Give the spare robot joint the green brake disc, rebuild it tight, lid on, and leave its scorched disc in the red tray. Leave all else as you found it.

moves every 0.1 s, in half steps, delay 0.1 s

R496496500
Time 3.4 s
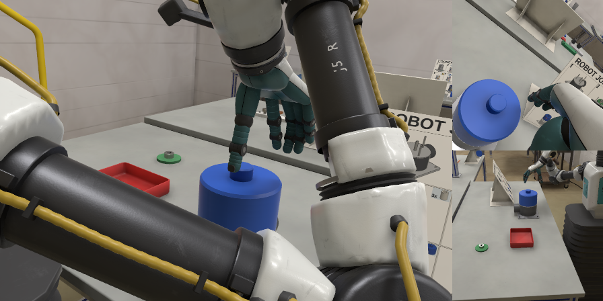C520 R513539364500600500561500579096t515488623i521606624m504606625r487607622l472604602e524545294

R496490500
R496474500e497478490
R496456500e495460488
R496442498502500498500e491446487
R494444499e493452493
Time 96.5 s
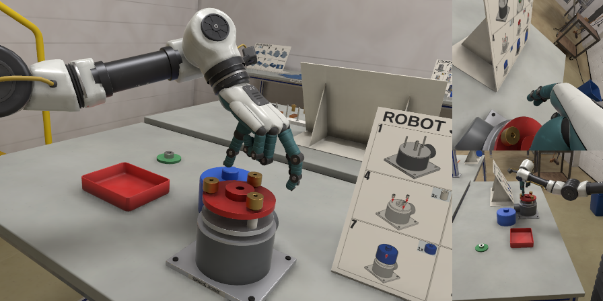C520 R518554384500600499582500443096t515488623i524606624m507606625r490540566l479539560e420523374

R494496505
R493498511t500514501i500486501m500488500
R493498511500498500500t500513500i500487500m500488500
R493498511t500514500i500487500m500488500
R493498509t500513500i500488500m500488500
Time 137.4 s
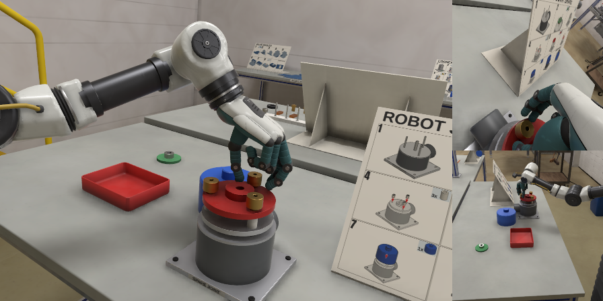C520 R517559388499600500597501477037t515521624i523573625m506573625r490541566l479539560e419533366

Rt500475500i495526500m499475471
Rt500472498i494526497m500477456
Rt500479497i494517496m501485463
Rm501494477
Rm501499492
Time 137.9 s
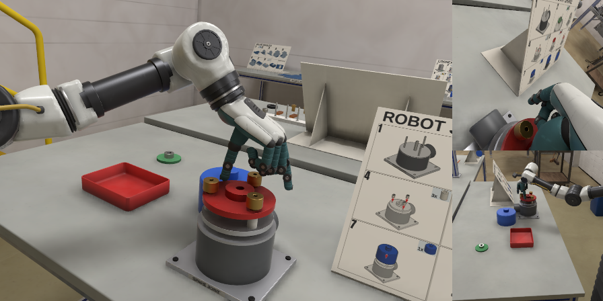C520 R517559388499600500597501477068t515491624i517604625m506545582r490541566l479539560e419533366

hold
Rt500505501i499495501
Rt500512501i499489501
Rt500515501i500488501
Rt500513500i500491499
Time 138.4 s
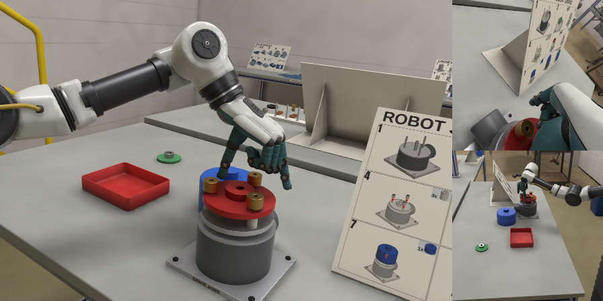C520 R517559388499600500597501477063t515493624i515599626m506544574r490541566l479539560e419533366

Rt500512500i500490500
Rt500513500i500488500
Rt500513500i500487500
Rt500511500i500489500
Rt500509500i500490500
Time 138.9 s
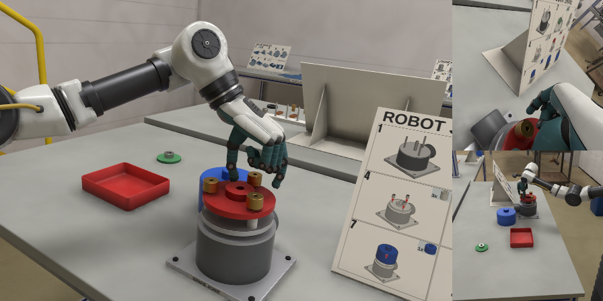C520 R517559388499600500597501477033t515514624i515580625m506544574r490541566l479539560e419533366

Rt500502500i500495500
Rt500502500i500496500
Rt500499500
Rt501506499i501492499m500500499r500500499l500500499
Rt500503500i500499500m499500500r500499500l500501500
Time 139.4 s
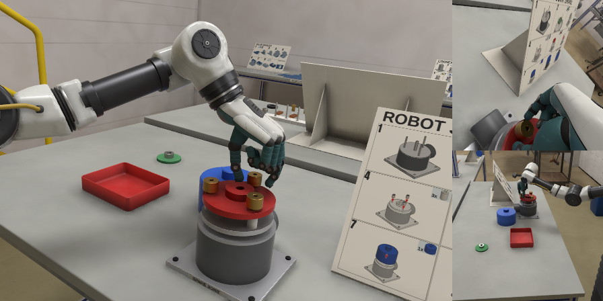C520 R517559388499600500597501477021t515521624i515571626m507543574r490541566l479539560e419533366

Rt501509498i501491498m500500499r500500499l500501499
Rt499499500i499503500m500500501r500500501l500500501
hold
Ri499505501
hold
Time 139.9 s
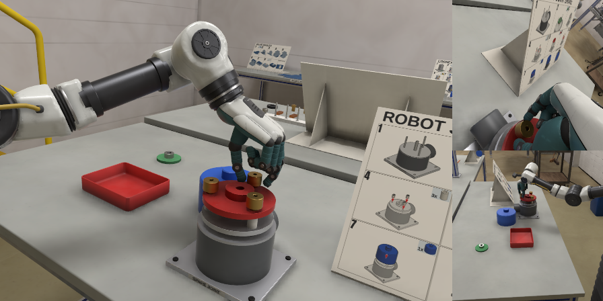C520 R517559388499600500597501477017t515524624i515569625m506543574r490540566l479539560e419533366

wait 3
Rt500504500i500495500
hold
Rt500504501
Rt501500500
Rt501505499i501494498m500500498r500500498l500500498
Rt500502499i500497499m500500499r500500499l500500499
Rt501506499i501494499m500500498r500500498l501500499
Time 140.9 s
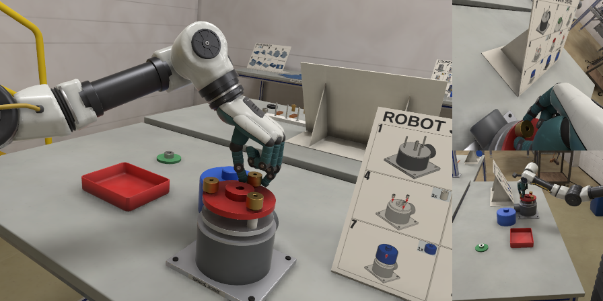C520 R517559388499600500597501477011t515528624i515564625m506543573r490540565l478539559e419533366

Rt501508498i501492498m500500497r500500497l501501497
hold
Rm500500497r500500497
Rm500500497r500500497l500500498
Rm500500497l500500498
Rm500500497r500500497l500500498
hold
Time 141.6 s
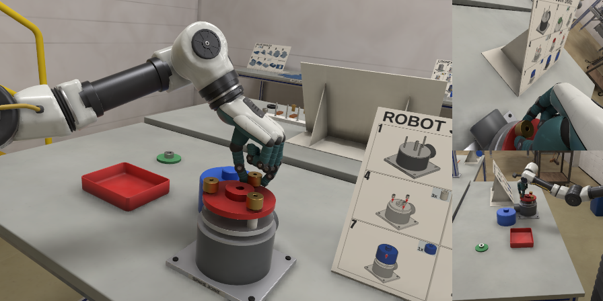C520 R517559388499600500597501477010t515529624i516563625m507544568r490540560l479540555e419533366

Rm500500497r500501497l500501498
Rt501508498i501492498m500500497l500501498
Rt500509498
Rm500501498r499501499l500501499
Rt501509498l500501499
hold
Rr500501499
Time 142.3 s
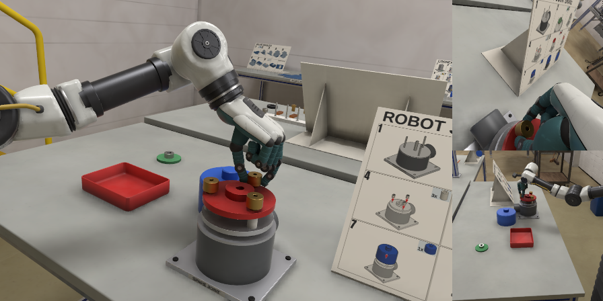C520 R517559388499600500597501477010t515529624i515563625m507545563r490542556l478542551e419533366

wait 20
R496494500500494500500
R496494500500482500500
R496496498500470498500
R496496498500466498500
R496494500500466500500
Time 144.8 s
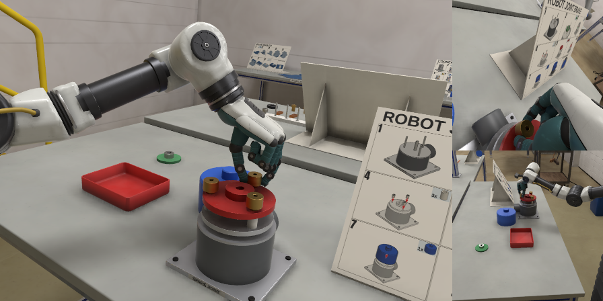C520 R516559388500600500600500491010t517529624i515563625m507545563r490542556l478542551e419535363

R496494500500466500500
R496496500502466500500t497508498i501491497r500501500
R496496498502466500500
R496496498500466500500
R498494498500466500500
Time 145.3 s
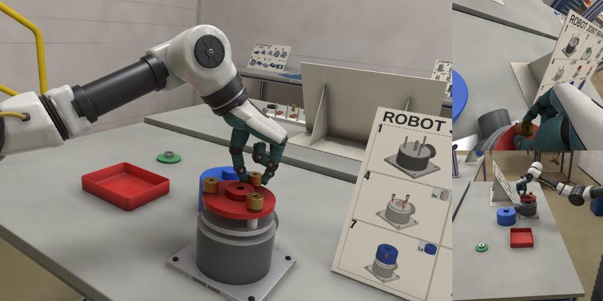C520 R516559388500600500598500520009t517530624i515563625m507545563r490543556l478542551e420536356

R498494498500468500500
R496494498500468500500
R496494498500466500500
R496494498502466500500
R496494498502466500500
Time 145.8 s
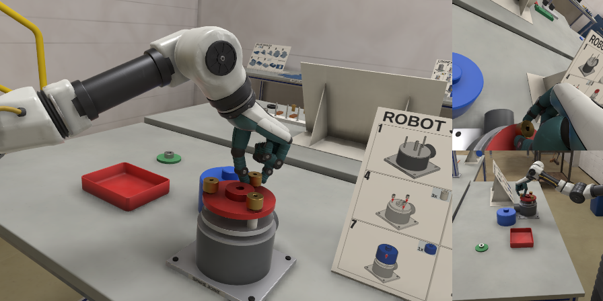C520 R516559389499600499588501547010t516529624i515563625m507545563r490543556l478542551e422533353

R496494498500474500500
R496496498500486500500
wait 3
Rt500503499i501496499
Rt500499500i500499500
Rt500498500i500502500
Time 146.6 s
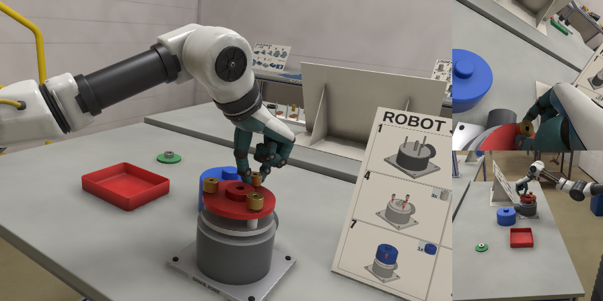C520 R516559388499600500580501559006t515532623i516561624m507545563r490543556l478542551e423531351

Rt500496500i500504500
Rt500496500i500503500m500499502r500499501l501499501
Ri500503500m500499504r500498503l501499503
Rt500496501m500499505r500498505l501499504
Rt499496501i499503501m499500505r500499505l501499504
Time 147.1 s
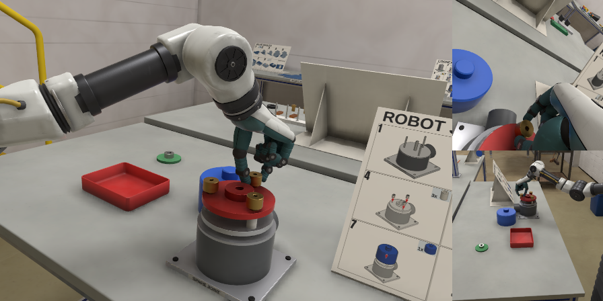C520 R516559388499600500580500560011t516529623i516566625m507544565r490542557l478541552e423530351

Rt499496501m499500505r500499504l501499504
Rr500500503
Rm500500503r500500502l500499502
Rm500500502r500500502l500500502
Rm500500502
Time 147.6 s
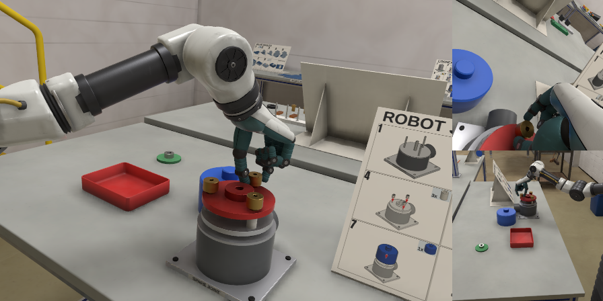C520 R516559389499600500580501559014t517527624i515569626m506543571r491541564l478540558e423530352

Ri500500499l501500501
Rt498496501r500500501
Rm500500501
Ri499501500
hold
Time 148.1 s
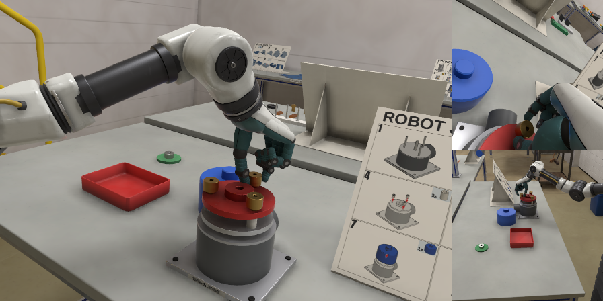C520 R516559389499600500581501559014t517528624i516569625m506543573r491540566l479539559e423531351

hold
R494496499500510500500
R494496499500530500500
R494496499500548500500
R494496501500554500500
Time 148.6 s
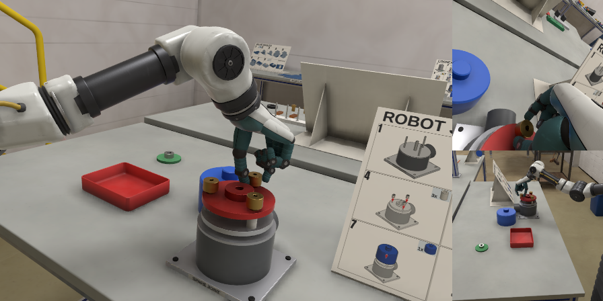C520 R516559388499600500585501552014t516528624i515570625m507543574r491540566l479539559e422532351

R494494501500552500500t499496500
R496494500500550498500
R498496500500550498500
R496498502500550500500
R496496502500552500500
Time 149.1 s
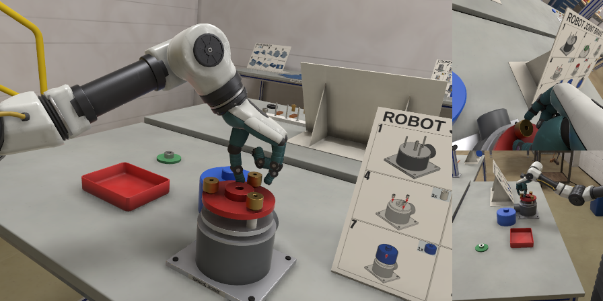C520 R516559388500600501600500510019t515523625i515570625m507543574r491540566l479539559e420536357

R496496500498554500500t500501500
R496496500498554500500
R496494500500550500500
R496496498500532500500
hold
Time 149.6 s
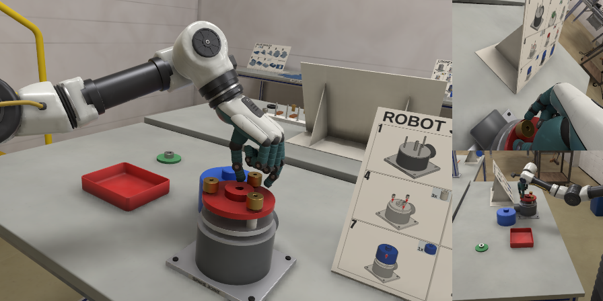C520 R516559388499600501594501465018t515524625i515570625m507543574r491540566l479539559e419531369

hold
R496494498
hold
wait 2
Rt500506500i501496501
hold
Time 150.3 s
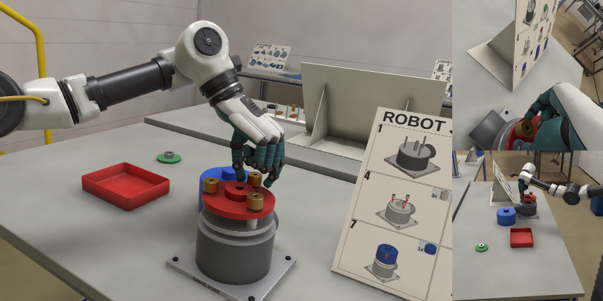C520 R516559388499600501592501460018t515524625i515570625m507543574r491540566l479539559e419530370

Ri500496500
Rt500505500i500494500
Rt500505500i500494500
Rt499506500i500494500
Rt499507499i501492499
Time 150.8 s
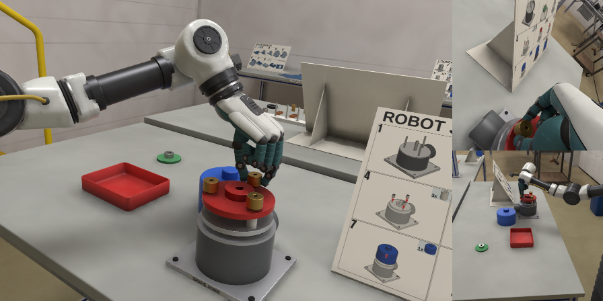C520 R516558388499600501592501460009t517530625i515564626m507543574r491540566l479539559e419530370

R498502502t498506499
Rt500506498i501494498
R496500500t500512496i501489496m500500497r499500497l500500498
R494502501t500515496i501487496
R494504501i502488497l501500497
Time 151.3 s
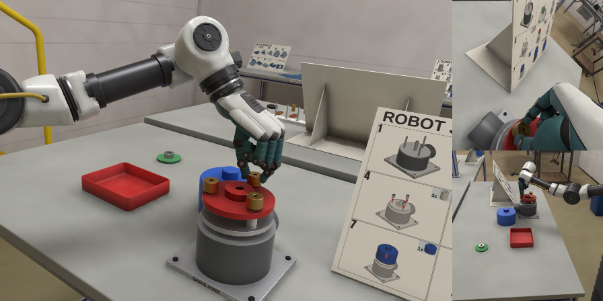C520 R517557388500600501592500460005t515532625i516560625m507544573r490540564l479539558e419530370

R496504498m499500497r500500497
R496498498m500500497l501501498
Rm500500497r500500497l500500498
Rm500500497r500501497l500500498
R496496498
